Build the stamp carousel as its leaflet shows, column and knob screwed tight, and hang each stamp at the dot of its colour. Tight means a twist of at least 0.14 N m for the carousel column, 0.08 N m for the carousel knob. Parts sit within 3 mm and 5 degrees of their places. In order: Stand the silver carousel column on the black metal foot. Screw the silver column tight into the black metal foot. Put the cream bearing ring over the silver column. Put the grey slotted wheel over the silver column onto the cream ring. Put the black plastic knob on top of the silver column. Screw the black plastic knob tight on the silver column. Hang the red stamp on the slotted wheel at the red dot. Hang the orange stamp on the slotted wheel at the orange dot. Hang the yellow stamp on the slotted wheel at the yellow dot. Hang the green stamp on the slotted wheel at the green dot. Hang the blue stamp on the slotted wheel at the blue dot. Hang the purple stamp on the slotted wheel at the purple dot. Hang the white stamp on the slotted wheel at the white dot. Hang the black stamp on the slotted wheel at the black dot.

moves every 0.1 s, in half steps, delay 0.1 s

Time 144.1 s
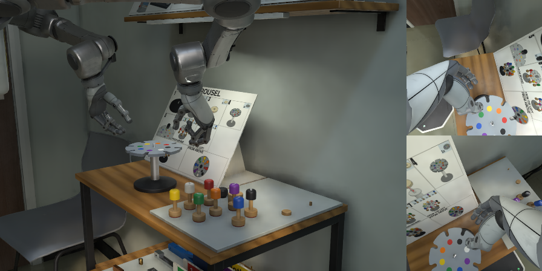C513 R488567556454573550580559488047t513518634i525584635m507580635r489543572e509477459 L436565587571569485551434445047t513482634i526416636m507420635r489457572e362486632

R530520479484480472500 L409484546503520514500
R528524478484480472500 L408488544503522514500e406446499
R528522478484480472500 L410488540503524514500
R528522476484480472500 L410488540503524514500
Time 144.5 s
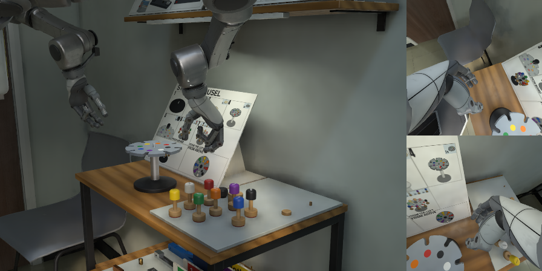C513 R495572551463586534591541495049t513518634i525584635m506583635r489543572e509474462 L417562598561575476548440436049t513482634i526416636m507416636r489457572e339474634

R528524476482480472500 L408490540503522514500
R528524478482480472500 L408492538503522514500
R526526478484482472500 L414492536503522514500
R528528476484482472500e491498531 L425492531503520512500
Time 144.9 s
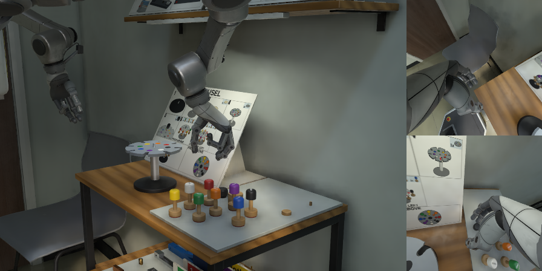C513 R502577546477596518597522506049t513518634i525584635m506584635r489543572e508473467 L397561606548582468542446427049t513482634i526416636m507416636r489457572e317464630

R526530478484482474500 L437494526501516510500
R526526480486482477500 L450494522501512508500
R520522482488484479500 L461494514501510508500
R518518484492488483500 L479496506
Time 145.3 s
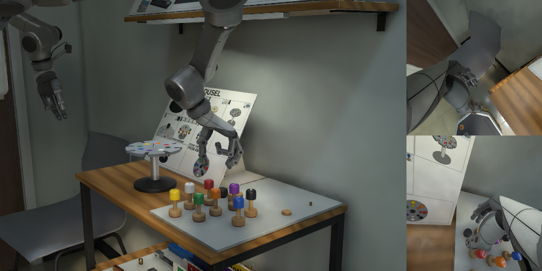C513 R509583542493600506598506517049t513518634i525584635m506584635r489543572e506473473 L383560612538585464537450422049t513482634i526416636m507416636r489457572e303458624

R513514487493492487500 L494498499
R507508493497496492500
L500498498
R498498496
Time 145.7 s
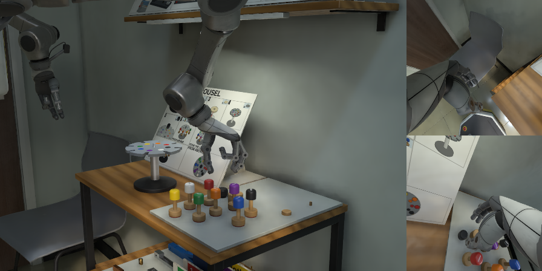C513 R511586540501600501597499523049t513518634i525584635m506584635r489543572e506475476 L382560612537586463537451421049t513482634i526416636m507416636r489457572e301457622

hold
hold
hold
R500500496 L500498496
R503500494 L503498494
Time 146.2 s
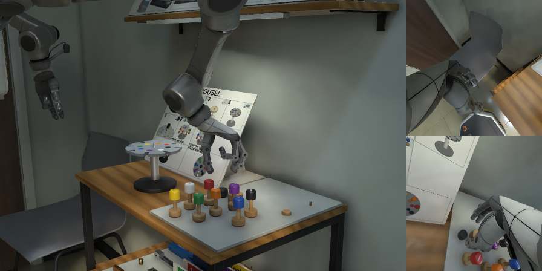C513 R511586540501600501597499523049t513518634i525584635m506584635r489543572e506475475 L382560612537586463537451421049t513482634i526416636m507416636r489457572e301457622

hold
hold
hold
R498522496498488500500t500501500
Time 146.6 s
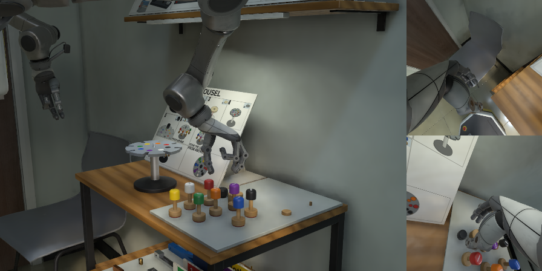C513 R512586539501600501597499523049t513518634i525584635m506584635r489543572e506475475 L382560612537586463537451421049t513482634i526416636m507416636r489457572e302457623

R498546496498478500500t501509499i500496499m500496499r500500499
R498556496500480500500t500502500i500499500m500499500r499500500
R498552496502486500500t500505500i500497500m500497500r500500499
R498542496t499497501i500500501m500500501r500500501
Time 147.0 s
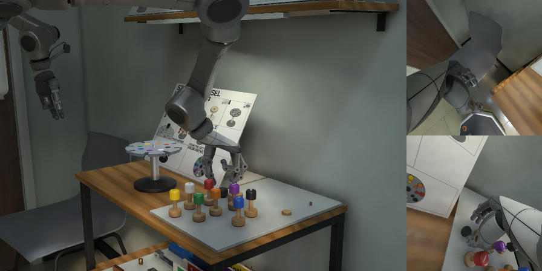C513 R511596539501600500594499534043t514523634i525582635m506581635r489543571e506480475 L382560612537586463537451421049t513482634i526416636m507416636r489457572e302457623

R498532496
R500516498
Rt500499500
Rr500500499
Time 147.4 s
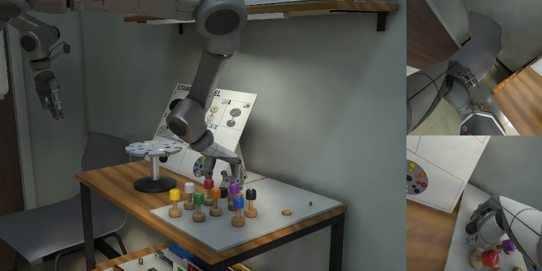C513 R512601539501600501593499536045t514520634i525581636m506581636r489543572e505485476 L382560612537586463537451421049t513482634i526416636m507416636r489457572e302457623

hold
Rt500503500i500497500m500498500
Rt501506500i500494500m500494500
Rt501509500i500491500m500491500
Rt502510500i500489500m500489500
Rt502511500i500493500m500489500
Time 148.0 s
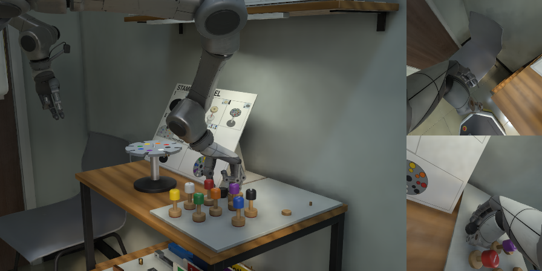C513 R512601539501600501593499536027t515529634i525572636m506572636r489543571e505485476 L382560612537586463537451421049t513482634i526416636m507416636r489457572e302457623

Rt501504500i500493500m500494500
R498494498t500503499i500495499m500498499
R498470498t501513496i499490497m500495497r500501498
R498440498500498500500t502521493i498489496m500492496r500500497
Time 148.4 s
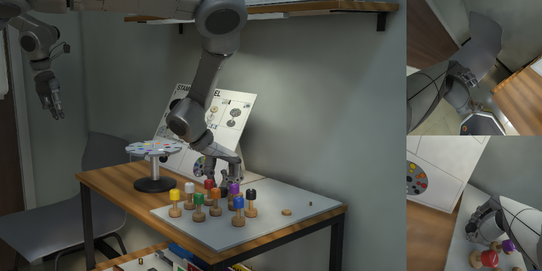C513 R511600539501600501593499536022t515530635i526569636m506567636r489543571e505485476 L382560612537586463537451421049t513482634i526416636m507416636r489457572e302457623

R494414501500494500500t502522492i498489496r500500497
R486406505500486500500t502523492i498487496m500492496r500500497
R475426514500476500500t502524491i498485495m499490496r500500497
R462456521500466502500t502525491i497484494m499489495r500500497
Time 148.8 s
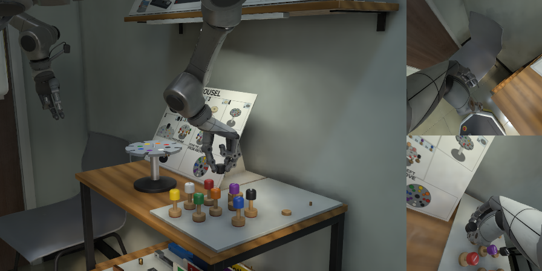C513 R509583540501600501590498543019t516533634i526569636m507567635r489544567e506472473 L382560612537586463537451421049t513482634i526416636m507416636r489457572e301457623

R458474524500462502500t502522492i497486495m500491496r500501497e493470515
R458478524500462502500t501518494i497488496m500493497r500501497e493470515
R458478524500462500500t501517494m500494497r500501497e495478510
R458476522500462500500t501519494r500501497e495478508
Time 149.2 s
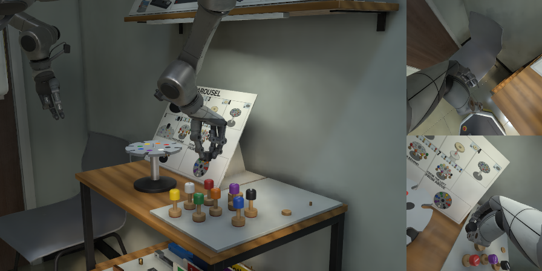C513 R500577546500600501575499566019t516533634i526569636m507566635r489545563e505464474 L382560612537586463537451421049t513482634i526416636m507416636r489457572e302457623

R456476520500462500500t501518495m500494498e493474511
R458478520502462502500t501521493i499487496m500493497r500501499e491474515
R458478522502462502500t501519494i499488496m500494498r500501499e488472519
R458478522500462502500t501521493i498487496m500493497e488472519
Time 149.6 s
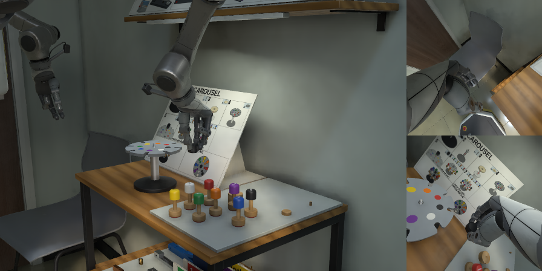C513 R491573552500600502553499585019t516533634i526569636m507566635r489546561e504459476 L382560612537586463537451421049t513482634i526416636m507416636r489457572e302457623

R458478524500462500500t501519494i498488496m500494497e486474525
R458478522500464500500t501521493i498487496m500493497e481470530
R458478522500464500500t501519494i498488496m500494498e477468536
R458478524500462502500t501518494e472464540
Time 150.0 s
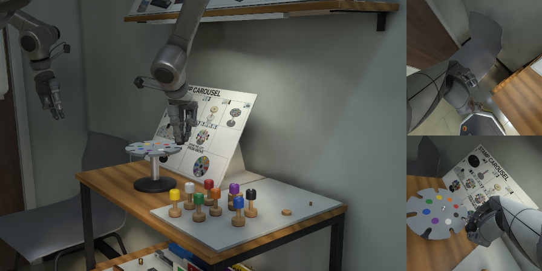C513 R482568557500600501528499596019t516533634i527569636m507566634r489546560e501453481 L382560612537586463537451421049t513482634i526416636m507416636r489457572e302457623

R453480526502462502500t501521493i497487496m499493497e468466545
R449488525502464502500t502523492i497486495m499491496e463472553
R447500527500468500500t501521493m500492497e465486555
R447508531500474500500t501519494i498487496m500494498
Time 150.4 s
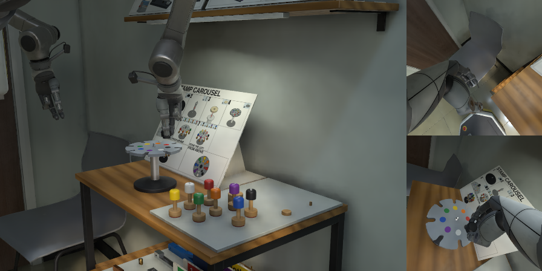C513 R472565564499600501501499600019t516533634i525569636m506566634r489546560e495446490 L382560612537586463537451421049t513482634i526416636m507416636r489457572e302457623

R453512526500480502500t501518494i499488496m500495498
R466510519500486502500t501519494m500494498
R479506510502492500500t501518495m500495498
R490502501t501518495
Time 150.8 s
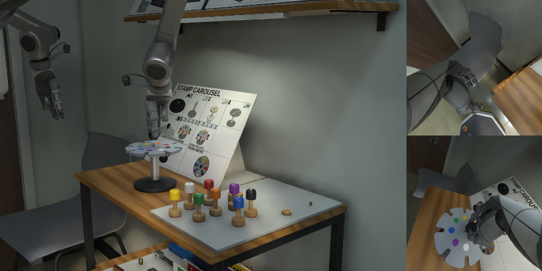C513 R463568570499600501487499599019t516533634i527569636m507567635r489546560e489446500 L382560612537586463537451421049t513482634i526416636m507416636r489457572e302457623

Rt501518494
Rt501518494
Rt501518494
Rt501518494
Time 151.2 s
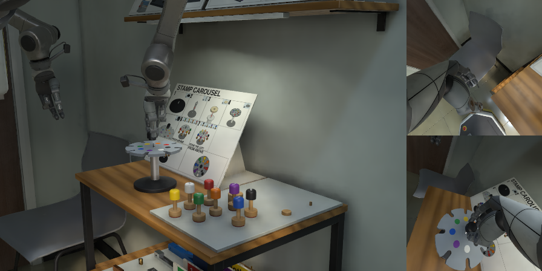C513 R462568570499600501486498599019t516533634i527569635m507567635r489546560e489448500 L382560612537586463537451421049t513482634i526416636m507416636r489457572e302457623

R500500498t501518494
R504500496t501518494i497488496
R506500497t501518494
R504502496t501518494
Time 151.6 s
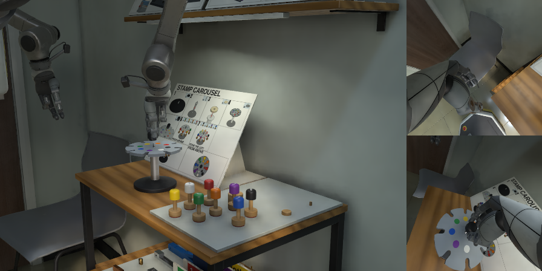C513 R463568570499600501487498599019t516533634i526569636m507567635r489546560e489448500 L382560612537586463537451421049t513482634i526416636m507416636r489457572e302457623

R500504496t501518495
R500506496t501518495
R500508496t501518495
R498508496t501518494
